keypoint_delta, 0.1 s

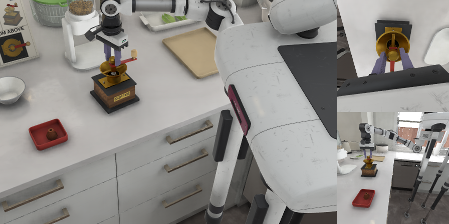R -154 933 1236, 0 100 0, -78 0 63, 36. Camera 1116, 3 69 72, 100 -5 0

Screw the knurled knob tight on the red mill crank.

R500500499512500524489500476
